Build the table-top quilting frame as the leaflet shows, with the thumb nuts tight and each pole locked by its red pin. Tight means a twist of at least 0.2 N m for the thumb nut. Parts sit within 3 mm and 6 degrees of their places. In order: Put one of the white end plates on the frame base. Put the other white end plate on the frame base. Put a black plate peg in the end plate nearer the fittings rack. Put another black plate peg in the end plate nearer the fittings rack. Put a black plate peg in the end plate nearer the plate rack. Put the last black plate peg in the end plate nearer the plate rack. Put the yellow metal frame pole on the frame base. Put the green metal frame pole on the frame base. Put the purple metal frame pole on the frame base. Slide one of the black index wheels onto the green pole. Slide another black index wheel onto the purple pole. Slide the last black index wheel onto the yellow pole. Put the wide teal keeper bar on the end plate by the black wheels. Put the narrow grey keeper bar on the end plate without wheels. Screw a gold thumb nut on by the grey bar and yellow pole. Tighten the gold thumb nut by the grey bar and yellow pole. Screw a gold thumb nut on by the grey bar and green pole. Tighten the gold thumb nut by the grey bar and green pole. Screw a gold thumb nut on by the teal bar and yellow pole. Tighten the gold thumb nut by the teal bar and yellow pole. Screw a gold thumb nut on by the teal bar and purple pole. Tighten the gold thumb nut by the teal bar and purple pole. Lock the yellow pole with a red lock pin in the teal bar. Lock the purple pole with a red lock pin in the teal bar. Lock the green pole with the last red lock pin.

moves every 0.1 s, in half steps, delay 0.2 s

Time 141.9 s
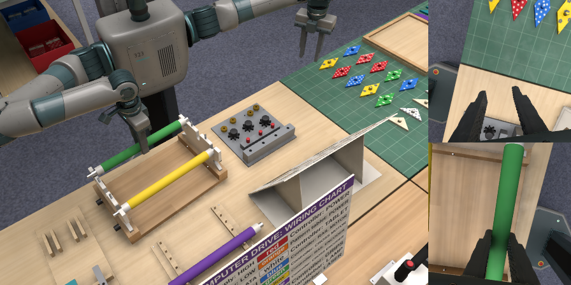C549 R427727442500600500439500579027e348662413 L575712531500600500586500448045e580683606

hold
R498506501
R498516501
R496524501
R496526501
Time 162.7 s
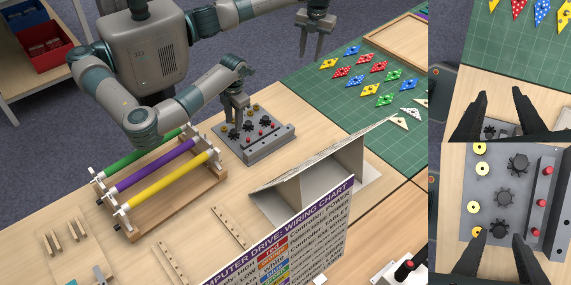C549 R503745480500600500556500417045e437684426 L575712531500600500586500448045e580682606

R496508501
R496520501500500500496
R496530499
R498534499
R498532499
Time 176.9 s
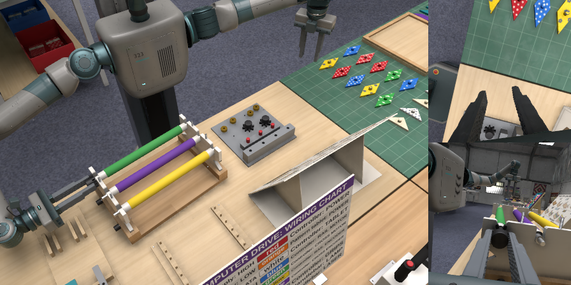C549 R390730414579500562562500421028e294711443 L575712530500600500586500448045e580683605

R499498502
R498498501
R495498497
R495498497
R493498498
R493498498
R493498498
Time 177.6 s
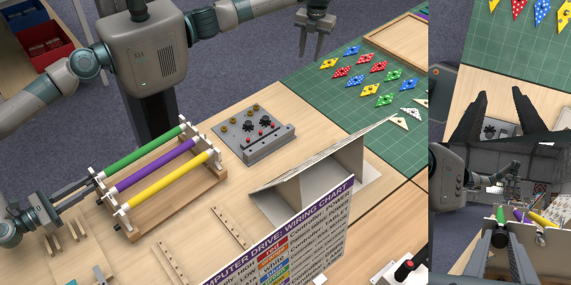C549 R390730413579500562562500421028e294711443 L575712530500600500586500448045e580683606

hold
hold
hold
R503498503
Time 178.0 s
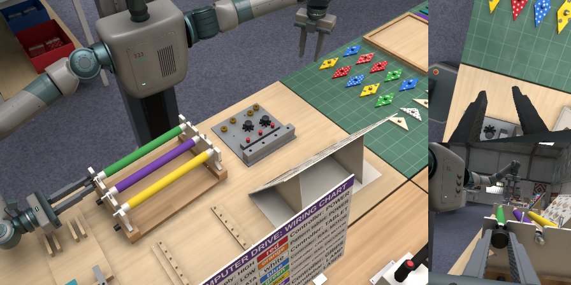C549 R389730413579500562562500421028e294711443 L575712530500600500586500448045e580683606

R508496506
R508496508
R508496508
R506498507
R506498507
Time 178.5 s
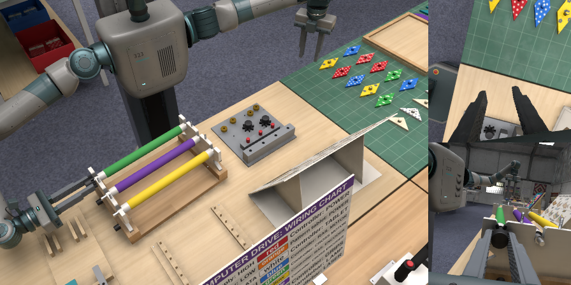C549 R390730413579500562562500421028e294711443 L575712530500600500586500448045e580683605

R506498507
R506498509
hold
hold
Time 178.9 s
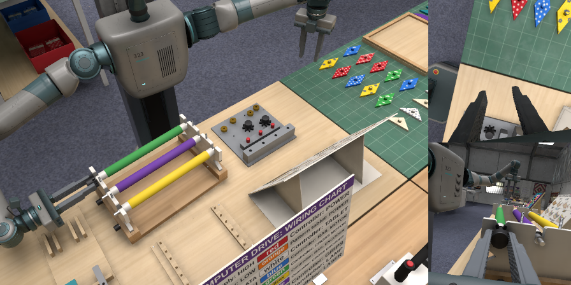C549 R390730414579500562562500421028e294711443 L575712530500600500586500448045e580683605

hold
R507498511
R509498510
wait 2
R506498509
R503500505
R501498504
R499498502
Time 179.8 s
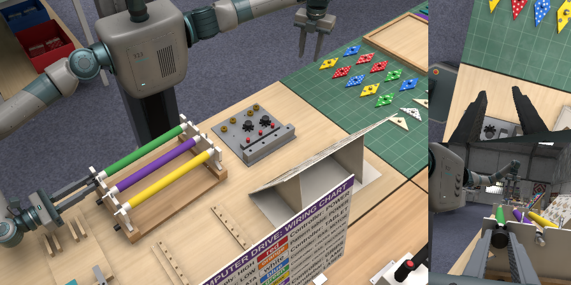C549 R390730414579500562562500421028e294710443 L575711530500600500586500448045e580683605

R496498501
R494498500
R491498496
R491498496
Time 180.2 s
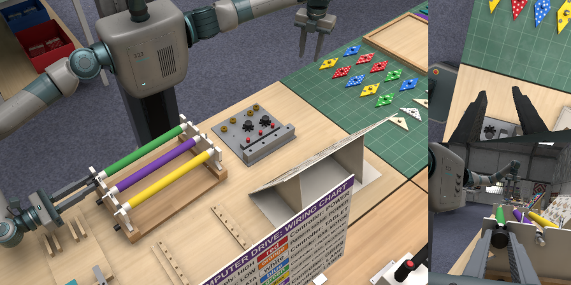C549 R390730414579500562562500421028e294711443 L575712531500600500586500448045e580683606

hold
hold
hold
R501498502
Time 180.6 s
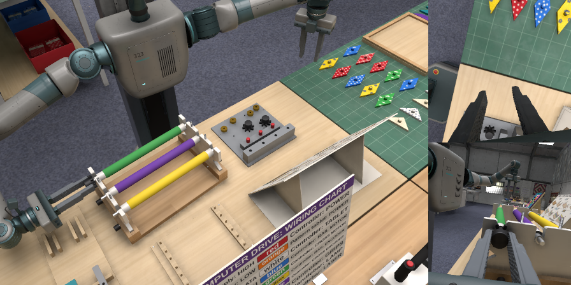C549 R389730413579500562562500421028e294711443 L575712531500600500586500448045e580683606

hold
hold
R501498502
hold
hold
R501498502500500500514
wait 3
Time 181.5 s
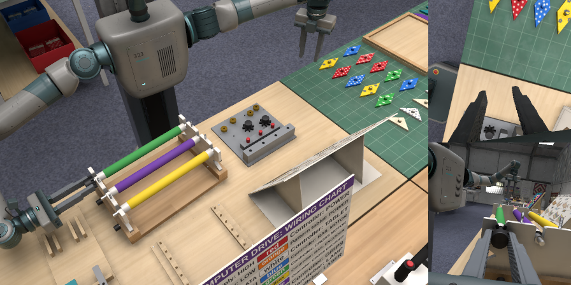C549 R389730413579500562562500421042e294711443 L575712530500600500586500448045e580683605

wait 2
R491498496
R480496489
R470494481
R465490478
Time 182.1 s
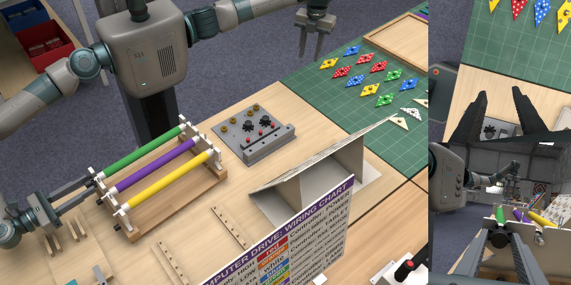C549 R389730412579500562562500421042e294711443 L575712530500600500586500448045e580683605

R464482474
R464472472499500502500
R471460476496500507500
R481450484489500515500
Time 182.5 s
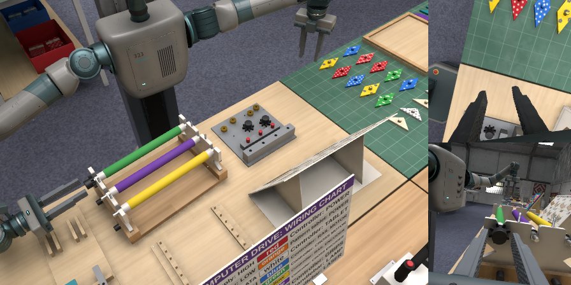C549 R383728408579500562562500421042e295711442 L575712530500600500586500448045e580683605

R498442499483502523500e491456504
R511440510479502530500 Le500494500
R517440518476502533500
R520444520474502536500
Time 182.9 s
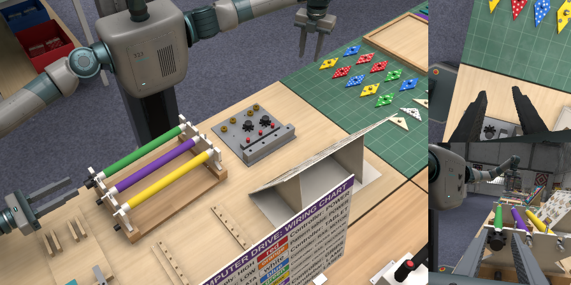C549 R381720406579511561561501421042e294707442 L575711530500600500586500448045e580683606

R524446521474502536500
R533454524474502534500e502470493
R550466534476502533500
R567478543477502531503
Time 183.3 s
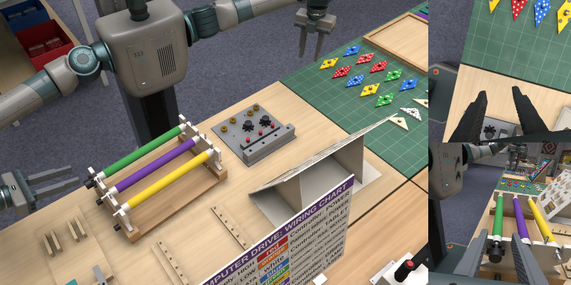C549 R385712409574535557561502420042e293701443 L575712530500600500586500448045e580683606

R581488551477502531500
R587492558479502530496
R590492559479502530500
R590492561478502528500e559494441
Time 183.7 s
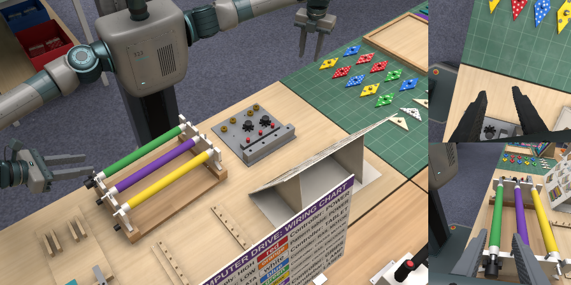C549 R396708416566556550560502420045e295698441 L575712530500600500586500448045e580683606

R592494559476502529500
R589494557476502529500
R590492559477502531500
R588490560479502530503
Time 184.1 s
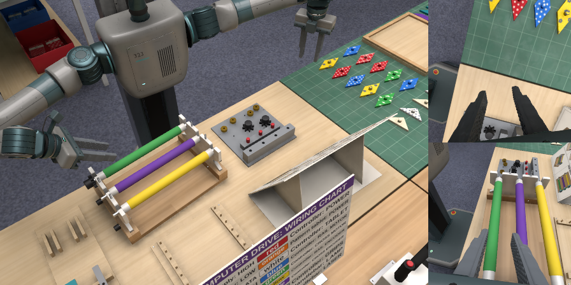C549 R411707425555573541558502419041e304697432 L575712530500600500586500448045e580683606

R588490560479502530500
R589490557478502528495
R589490555476502529500
R589490555476502529500
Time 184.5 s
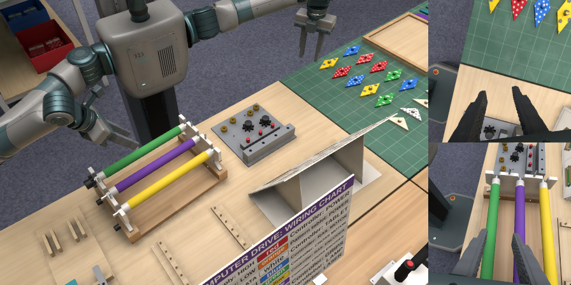C549 R426706435541586531557502418044e323693418 L575712530500600500586500448045e580684605

R589492557478502528500
R590494559480502528500
R592498559483502523500
R594500558488500516503e650444496
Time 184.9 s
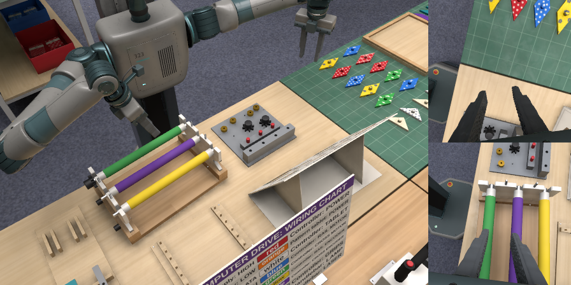C549 R441705444525595519556501417039e349682409 L575712531500600500586500448045e580684605

R594506558490500511500
R592508559494500508496
R592510559494500508500
R594508558494500508500
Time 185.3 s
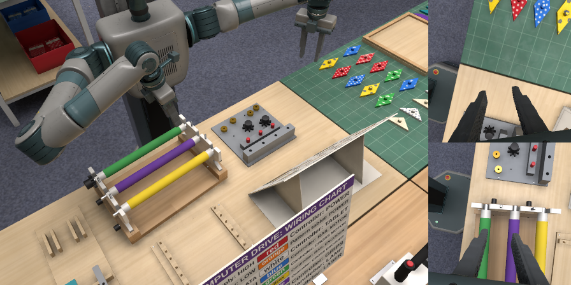C549 R457706454515598511556501417042e376672407 L575712531500600500586500448045e580683606

R594508560494500508500
R593508563493502506500
R592508561493502506500
R591508557493500506500
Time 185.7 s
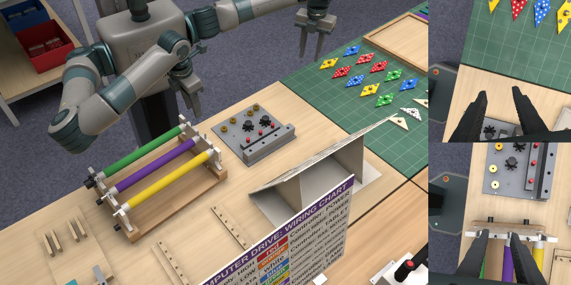C549 R473707464510599508556501417038e398667411 L575712531500600500586500448045e580683606

R595506554493500506500
R597504555493500506500
R595506556494500508500
R591508557494500508500
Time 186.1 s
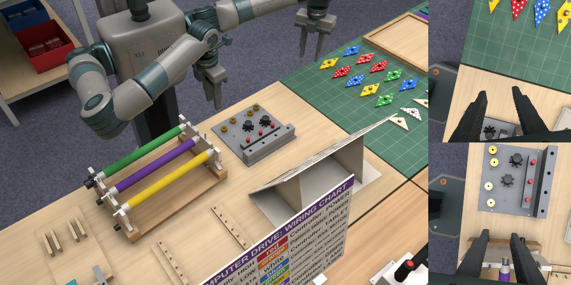C549 R489709473505600504555501417038e418663419 L575712531500600500586500448045e580683606

R584522553495500505500
R572540545495500503500
R559566536
R546588527
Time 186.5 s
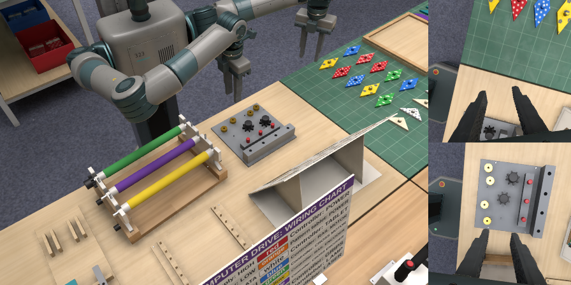C549 R505711482500600501555501416038e436661431 L575712531500600500586500448045e580683605

R537598523
R530600519
R525588516
R518576512
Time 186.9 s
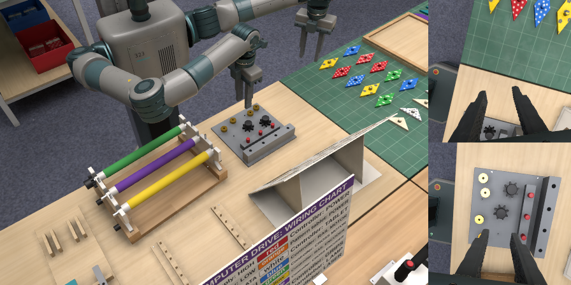C549 R513726487499600500555500416038e445668436 L575712531500600500586500448045e580683605

R511564510
R506556507
R501546504
R501534502
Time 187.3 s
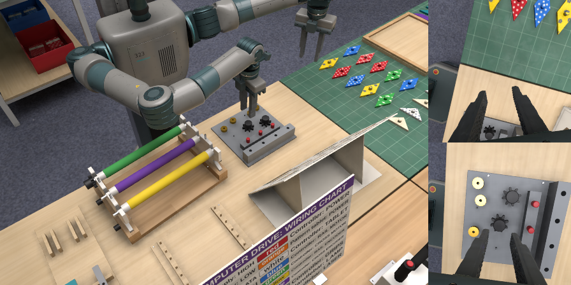C549 R516739489500600500555500417038e449676437 L575712531500600500586500448045e580683605

R498520501
hold
hold
hold
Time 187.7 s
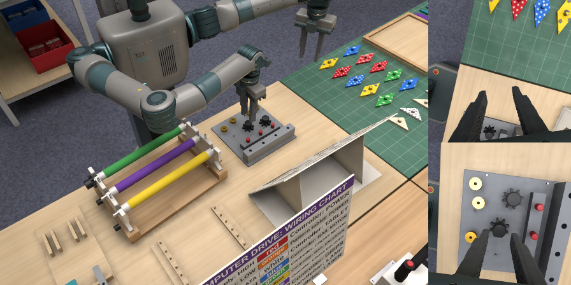C549 R517744489500600500555500417038e449680437 L575712531500600500586500448045e580683605

hold
hold
hold
R496496499
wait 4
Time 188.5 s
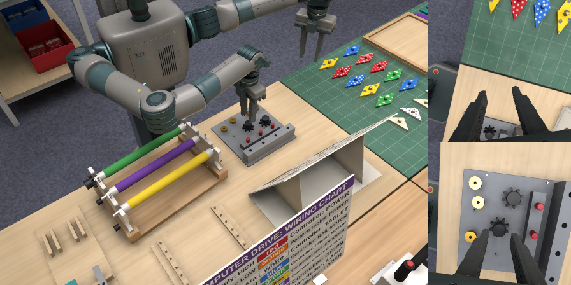C549 R516744489500600500555500416038e449680437 L575712531500600500586500448045e580683605

R499510502
R499522502
R499534502
R501536502
R501534502
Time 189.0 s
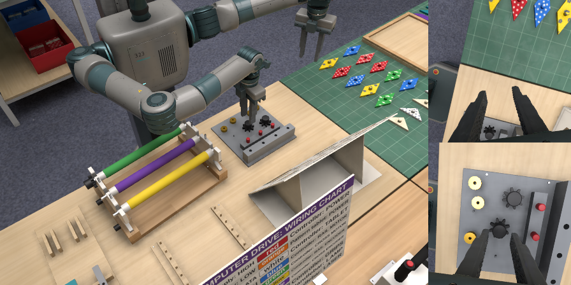C549 R517747489500600500555500416038e449681437 L575712531500600500586500448045e580683605

R501530502
R498526501
R498524501
R496522501
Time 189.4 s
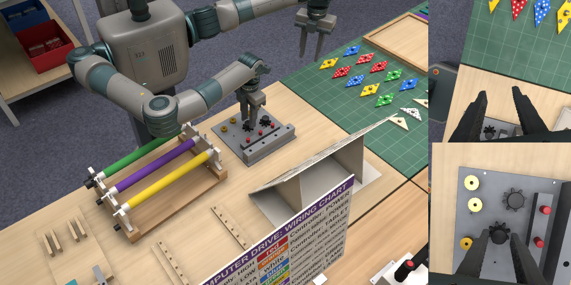C549 R517752489500600500555500417038e450684437 L575712531500600500586500448045e580683605

R496520501
R496514501
hold
hold
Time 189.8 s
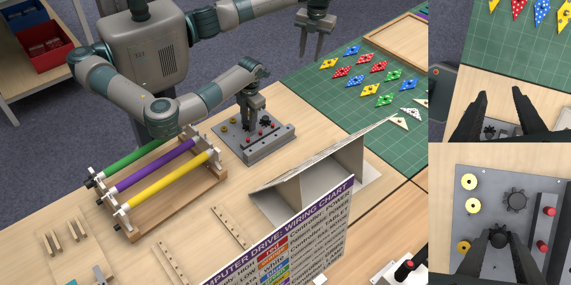C549 R517756489500600500555500416038e450687437 L575712531500600500586500448045e580683605

R498502501500500500462
hold
hold
hold
hold
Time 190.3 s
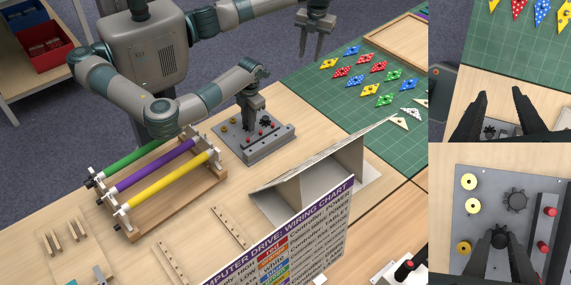C549 R517757489500600500555500416028e450687437 L575712531500600500586500448045e580683605

hold
R498490501
R498478499
R498464499
R496456501
R494452502
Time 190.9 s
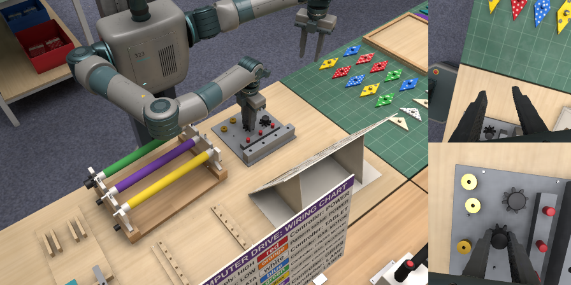C549 R517755489500600500555500417028e450687437 L575712531500600500586500448045e580683605

R494444500
R489428497
R484410496
R481394492
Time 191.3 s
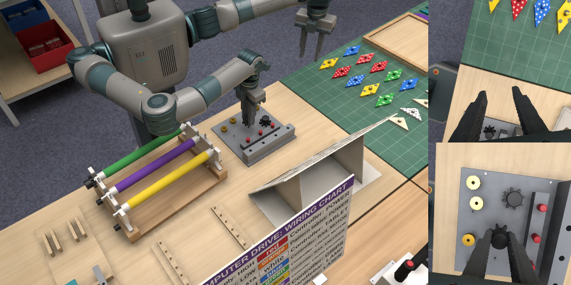C549 R517747489500600500555500416028e449682437 L575712531500600500586500448045e580683605

R480386493
R480382493
R478380493e483424506
R477382491e474404511
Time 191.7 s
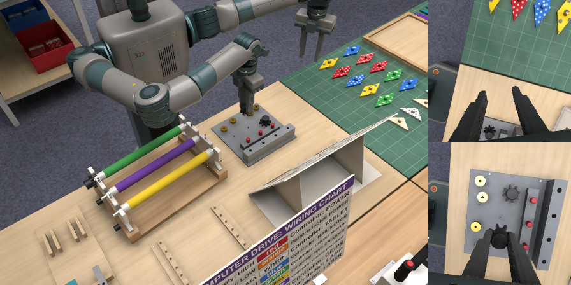C549 R514730488500600500555500417028e447673436 L575712531500600500586500448045e580683605

R472388489
R459410476501500498500
R440438460505500495500
R423466442506500492500e412492438
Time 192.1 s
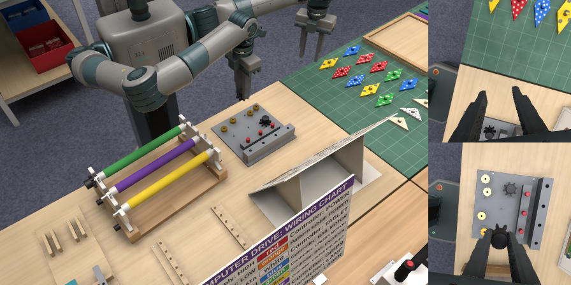C549 R510711486500600500555500417028e442658437 L575712531500600500586500448045e580683606

R412486430506500492500
R407492427506500492500
R407494427507500494500
R409494427507500494500
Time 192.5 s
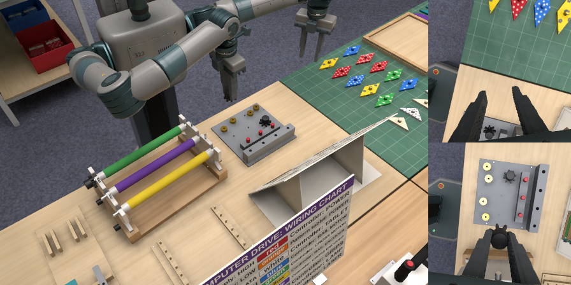C549 R499705476505600503555500416028e429655428 L575712530500600500586500448045e580683605

R408496425507500494500
R408496425506500492500
R408496425506500492500
R407496427506500492500
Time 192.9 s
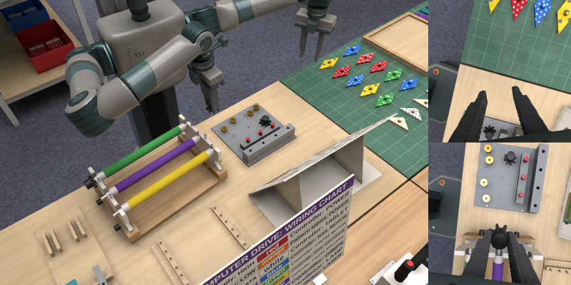C549 R484705464509599507555501417028e410659417 L575712531500600500586500448045e580683606

R405496428506500492500
R403496430506500492500
R403496430506498492500e374534483
R404496432508498490500
